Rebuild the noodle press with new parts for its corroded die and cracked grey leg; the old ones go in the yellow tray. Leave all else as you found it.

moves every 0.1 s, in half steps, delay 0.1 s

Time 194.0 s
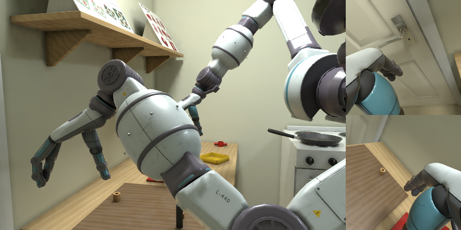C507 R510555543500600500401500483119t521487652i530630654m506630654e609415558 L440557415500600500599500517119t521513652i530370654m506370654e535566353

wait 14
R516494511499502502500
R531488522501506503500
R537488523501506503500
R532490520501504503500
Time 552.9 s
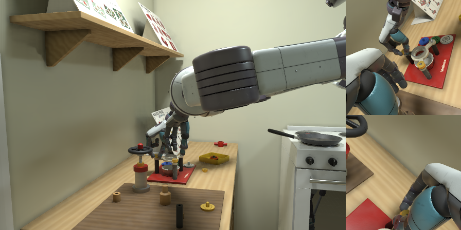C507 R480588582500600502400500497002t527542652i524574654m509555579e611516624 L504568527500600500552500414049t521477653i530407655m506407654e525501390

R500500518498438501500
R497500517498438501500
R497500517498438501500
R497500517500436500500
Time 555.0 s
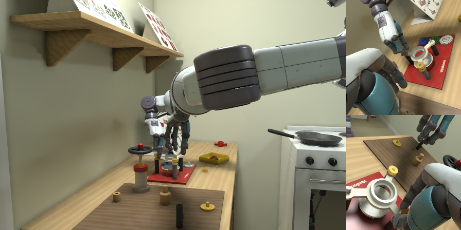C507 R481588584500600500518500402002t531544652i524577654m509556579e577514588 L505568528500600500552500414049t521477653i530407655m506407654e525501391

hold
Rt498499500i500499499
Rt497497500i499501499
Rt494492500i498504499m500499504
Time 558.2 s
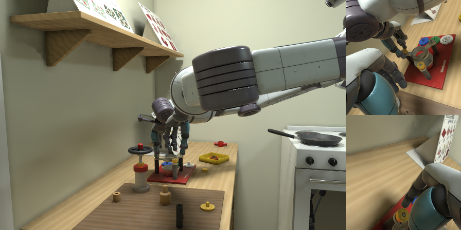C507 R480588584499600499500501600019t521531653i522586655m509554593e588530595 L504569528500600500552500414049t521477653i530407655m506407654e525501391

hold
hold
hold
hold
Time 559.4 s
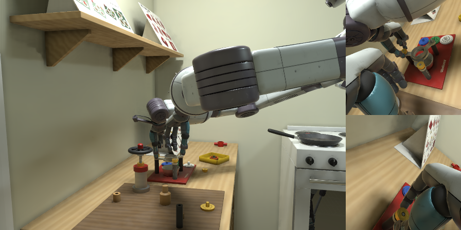C507 R480588584500600500507500600012t522534653i524579655m509554593e587530594 L504569528500600500552500414049t521477653i530407655m506407654e525501390

Rt501512498i501493498m500500497
Rt501516496i502489496m500499496
R500500500500496500500m500500496
R501500502500478500500i502488497m500500496
R499498503500456500500m500500496
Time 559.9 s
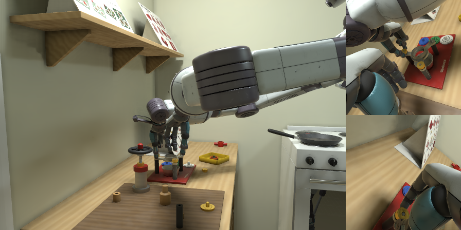C507 R480588584500600500504500600009t521537653i524579654m509554588e588530595 L504569528500600500552500414049t521477653i530407655m506407654e525501390

R499498503500432500500m500500496e550488567
R501500502498414501500m500500496e562482581
R501500502498408501500e569480582
R501500502498406501500t502514497m500500496e570480575
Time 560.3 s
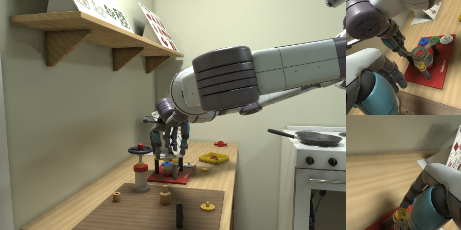C507 R480588584501600501462499592009t521537653i524578655m509554584e596528606 L504568528500600500552500414049t521477653i530407655m506407654e525501390

R501500502496406502500e568480567
R500500500496408502500e560480557
R501502502496408502500m500502498e549478547
R501502502496410500500e536468540
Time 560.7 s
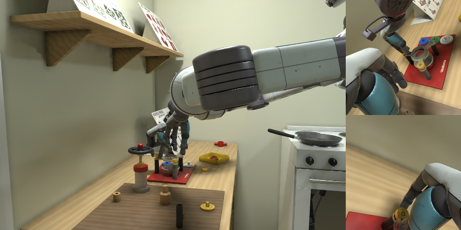C507 R480588584501600502409500541009t521537653i524578655m509554580e610522621 L504568528500600500552500414049t521477653i530407655m506407654e525501390

R501502502496420500500e521466528
R501502502496430500500e511474517
R501502502496434500500e502486508
R501502502498436501500e495498498
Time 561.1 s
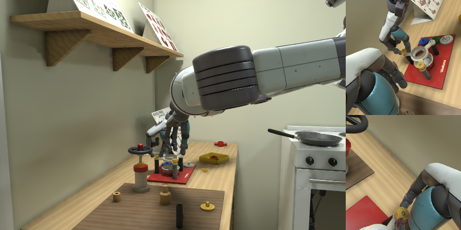C507 R480588584501600501401501485009t522538653i524579655m509556578e612516625 L504569528500600500552500414049t521477653i530407655m506407654e525501390

R500502500498438501500e487506488
R500502500497438499500
R500502500497434499500
R500502500499430498500
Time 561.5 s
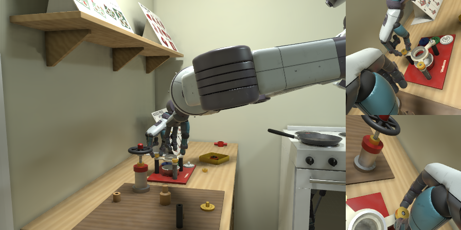C507 R480588584499600501418500443009t522538653i524580655m509556578e608518621 L504569528500600500552500414049t521477653i530407655m506407654e525501391

R500502500499426498500
R500502500499416498500t502511497i502486496
R500502500501410497500
R499504498503410496500
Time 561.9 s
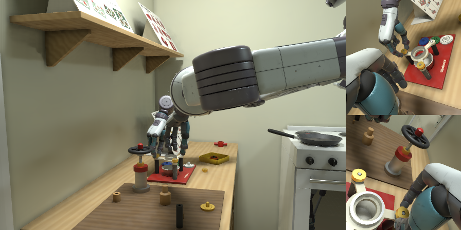C507 R480588584498600500455500411009t521539653i524580655m509556578e599520613 L504568528500600500552500414049t521477653i530407655m506407654e525501391

R499502498503418496500
R502502499502438495500
R502502499503460496500
R502500499503482496500
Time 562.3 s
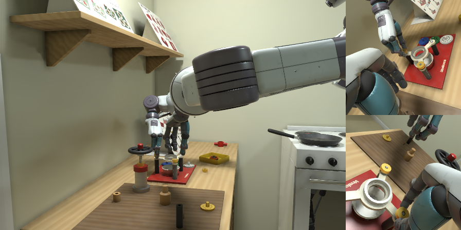C507 R480588584499600499510499401009t522538653i524579655m509556578e580515592 L504569528500600500552500414049t521477653i530407655m506407654e525501391

hold
hold
R503502501502500499500
hold
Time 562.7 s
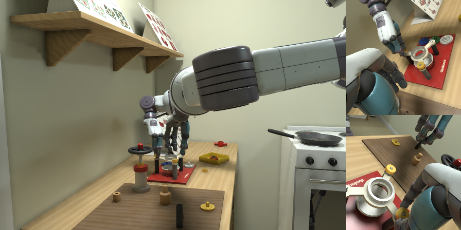C507 R480588584500600500518500402009t521538653i524579655m509556578e576514587 L504569528500600500552500414049t521477653i530407655m506407654e525501391

hold
R500500500
Rt502509497i501490497
Rt500503499i500497499
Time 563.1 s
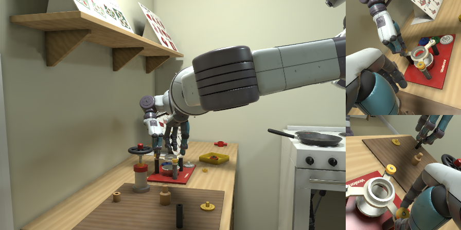C507 R480588584500600500518500402009t521538653i524579655m509556578e576513587 L504569528500600500552500414049t521477653i530407655m506407654e525501390

Rt499500500i500501500
Rt500499500
hold
Rt501499500i500501500
Rt501497500i500503500
Rt500495500i499505500m500499504
Rt500496500m500498508
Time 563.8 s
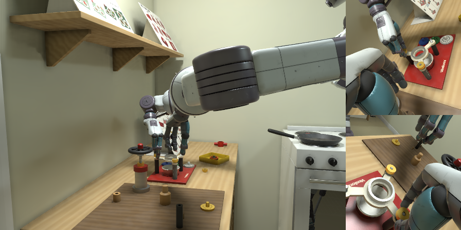C507 R480588584500600500518500402015t521534653i523583655m509556579e576514587 L504568528500600500552500414049t521477653i530407655m506407654e525501391

Ri499502500m500498509
R500500500500504500500m499500508
R500500500500524500500m500500503
R500500500500550500500m500500503e567524587
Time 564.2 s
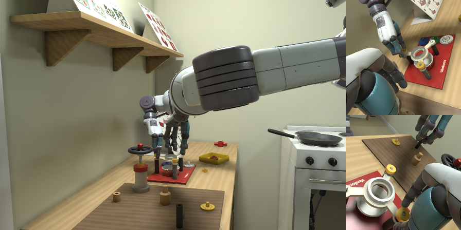C507 R480588584500600501515501401018t521531653i522586655m509554589e579515591 L504568528500600500552500414049t521477653i530407655m506407654e525501390

R502502504498572501500m500500503e592530610
R502498504499586503500e606530610
R504498503497588504500m500501502e603524596
R502496499497584504500e591510577
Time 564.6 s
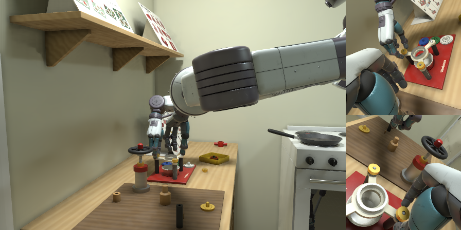C507 R480588584501600502470503405018t521531653i522586655m509554592e592519607 L504569528500600500552500414049t521477653i530407655m506407654e525501390

R501500497497580504500e575502563
R501500497497572504500e559494550
R500500500498566505500
R500498500498564505500e537494528
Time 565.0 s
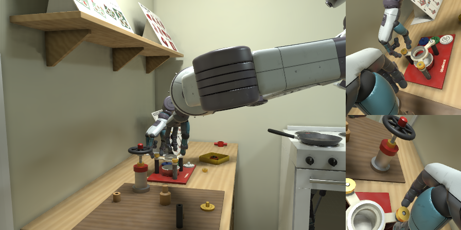C507 R480588584502600501419502441018t521531653i522586655m509554593e609518622 L504569528500600500552500414049t521477653i530407655m506407654e525501390

R502500499499564503500e527502518
R499500498499564503500e517502511
R497498499501562502500e509504504
R500500500501566502500e500510496
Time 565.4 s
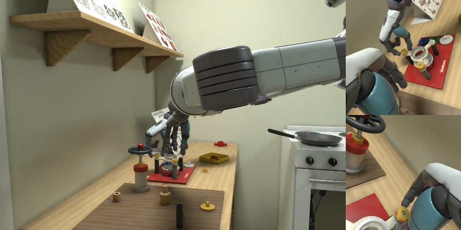C507 R480588584500600500401500484018t521531653i522586655m509554593e613519624 L504568528500600500552500414049t521477653i530407655m506407654e525501390

R500500500501572502500
R500502500503578501500
R499502498502588499500e462524465
R496500497503598501500e446522451
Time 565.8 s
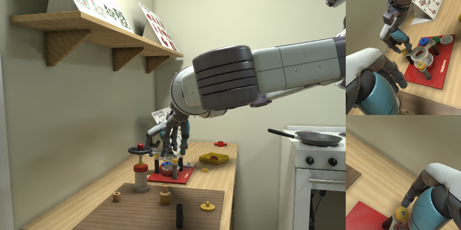C507 R480588584500600499405500530018t521531653i522586655m509554593e612522622 L504569528500600500552500414049t521477653i530407655m506407654e525501390

R497500499504602500500e433522435
R496500497504604498500e424522422
R499500498504604498500e420520413
R501502497505600497500e424516409
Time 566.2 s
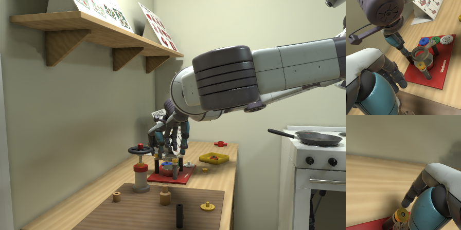C507 R480588584499600498449501586018t521531653i522586655m509554593e600527610 L504568528500600500552500414049t521477653i530407655m506407654e525501390

R499496498505578497500
R499498498503552496500
R503502501503528496500
hold
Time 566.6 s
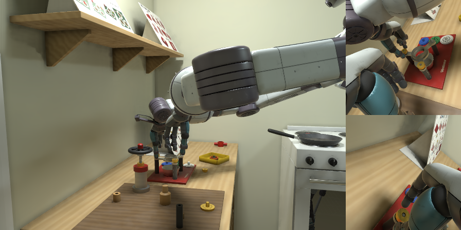C507 R480588584499600499503501600018t521531653i522586655m509554593e588530595 L504569528500600500552500414049t521477653i530407655m506407654e525501391

hold
hold
hold
Rt500501500i500498500
Rt501504500i501495500
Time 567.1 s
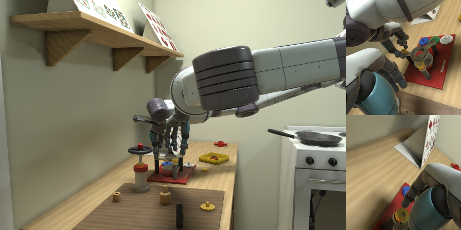C507 R480588584500600500508500600018t521531653i522586655m509554593e587530594 L504569528500600500552500414049t521477653i530407655m506407654e525501390

hold
Rt500504500i500495500
Rt500498500i500495500
Rt500498500i500495500
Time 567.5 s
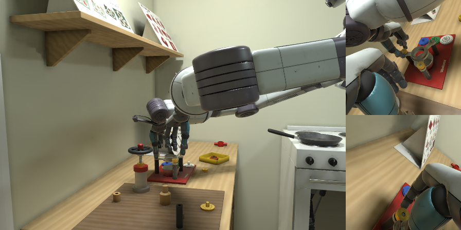C507 R480588584500600500508500600013t521534653i523580655m509554593e587530594 L504568528500600500552500414049t521477653i530407655m506407654e525501390

Rt500499500i500499500
Rt501506499i501495498m500500499
Rt501509499i501493498m500499496
Rt501507499i501495499
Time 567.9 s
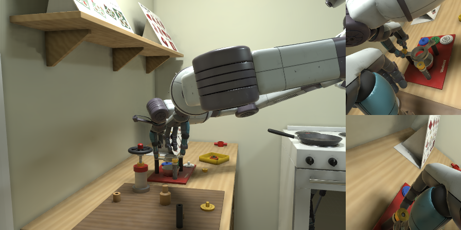C507 R480588584500600500508500600011t522534653i524577654m509554591e587530594 L504569528500600500552500414049t521477653i530407655m506407654e525501390

R499498498500496500500t500506499i501495499m500500496
R500500500500478500500i501494499m500500496
R498500501500454500500t500506499i501492498m500500496
R500500500498432501500t500507499m500500496e550488567
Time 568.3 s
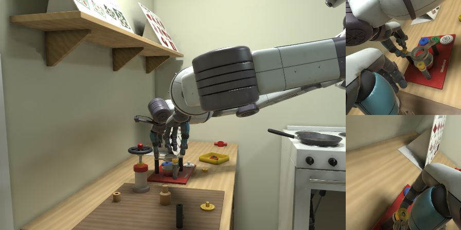C507 R480588584501600501497499600010t521535653i524577655m509554587e588529595 L504569528500600500552500414049t521477653i530407655m506407654e525501390

R500500500498416501500t500509498i501490497m500500496e561482579
R500500500498408501500t501510498i502489497m500500496e568480580
R502500499498406501500t501511497i502488497m500500496e569482573
R502500499496408502500t501513497i502487496m500501497e568480567
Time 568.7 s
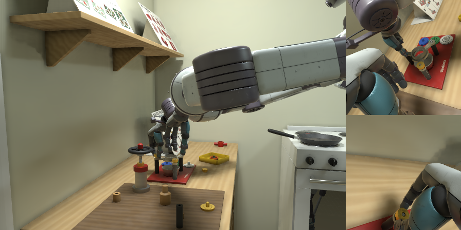C507 R480588584501600502433499574009t522536653i524577655m509554581e602525613 L504568528500600500552500414049t521477653i530407655m506407654e525501390

R502502499496408502500i502486496e560480557
R502500499496408500500m500501499e550478549
R502500499496410500500e536468540
R503502501496420500500e521466528
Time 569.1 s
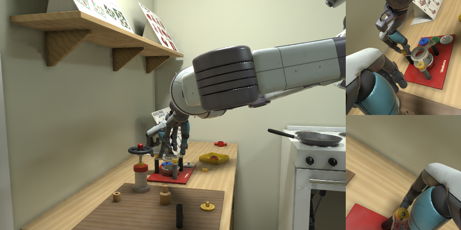C507 R480588584501600502401501517009t522537653i523578655m509555579e611519623 L504569528501600500552500414049t521477653i530407655m506407654e525501390

R501502502496430500500e510474515
R501502502496436500500e503486505
R501502502497438499500
R501500502498438501500
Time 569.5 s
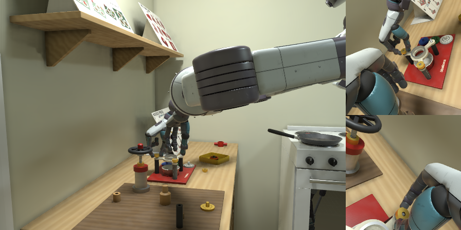C507 R480588584500600502405501468009t522537653i523578655m509555579e611515624 L504569528500600500552500414049t521477653i530407655m506407654e525501390

R501502502497438499500
R501502502497436499500
R501500502499432498500
R501500502499428498500
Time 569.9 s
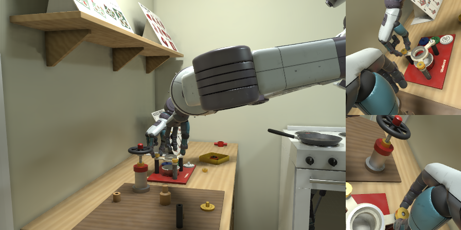C507 R480588584499600501430500428009t522537653i523578655m509555579e606519619 L504569528500600500552500414049t521477653i530407655m506407654e525501390

R501502502498422496500
R501502502500416496500
R501502502501412497500
R501502502503416496500
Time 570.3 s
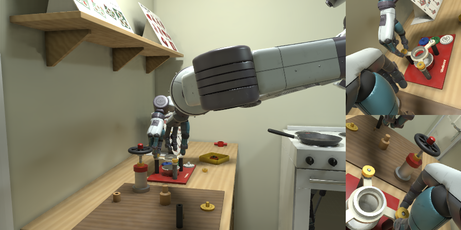C507 R480588584499600500475500403009t522538653i523578655m509555579e595520609 L504568528500600500552500414049t521477653i530407655m506407654e525501391

R501502502503434496500
R501502502503456496500t499511497
R502502504503478496500
R502502504503492496500
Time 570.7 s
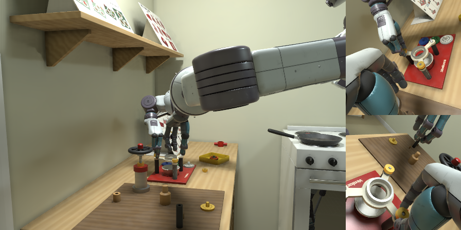C507 R480588584499600499518500402009t522538653i523578655m509555579e577514588 L504569527500600500552500414049t521477653i530407655m506407654e525501391

hold
hold
hold
R501500502t500508498i502488497
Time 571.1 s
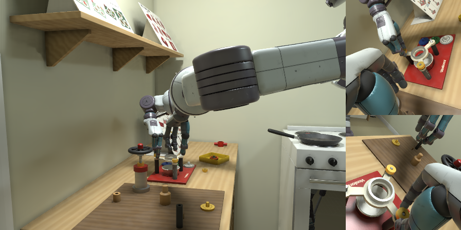C507 R480588584500600500519500402009t521538653i523578655m509555579e576513587 L504568528500600500552500414049t521477653i530407655m506407654e525501391

Rt500503499i501496499
Rt500499500i500501500
hold
Rt500499500
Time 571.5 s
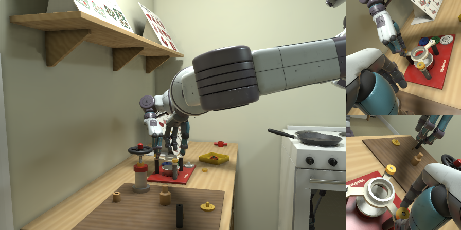C507 R480588584500600500519500402011t521537653i523580656m509555579e576513587 L504568528500600500552500414049t521477653i530407655m506407654e525501391

Rt500499500i500500499
Rt500497500i499502500
Rt500494500i499506499m500499504
Rm500499508
Rt501498500i500503499m500498509
R500500500500504500500m499500508
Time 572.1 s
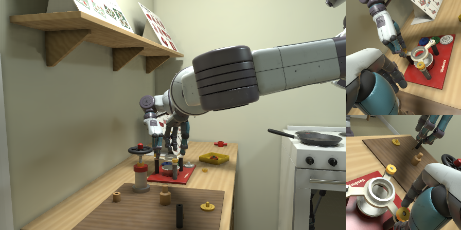C507 R480588584500600500518500402019t521531653i522586654m509554585e576513587 L504569528500600500552500414049t521477653i530407655m506407654e525501391

R498502501500524500500i500499500m499501506
R498502501500548500500m500500503e565524588
R501502502498572501500m500500502e594530614
R504498503499588503500e610530614
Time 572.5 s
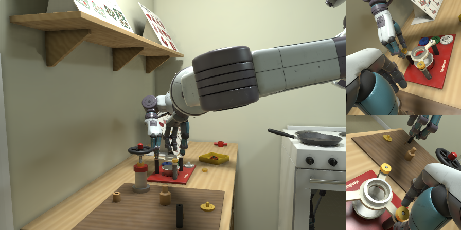C507 R479588584501600502495502400018t521531653i523586654m509554592e587517601 L504569527501600500552500414049t521477653i530407655m506407654e525502390

R503494501497590504500e605522597
R504496498497584504500e591512577
R503502496497578504500e575504563
R498498496498572505500e559492550
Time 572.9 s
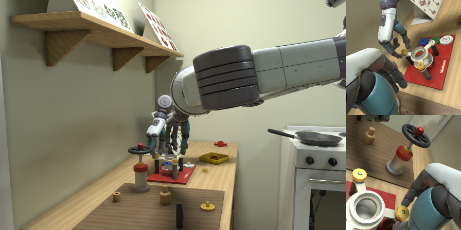C507 R480588584502600502437503423018t522531653i523586654m508554592e605519618 L505569528500600500552500414049t521477653i530407655m506407654e525501390

R499498498498568505500
R500500500497564504500e536496527
R502500499499562503500e527502518
R501498497501562502500e517502511
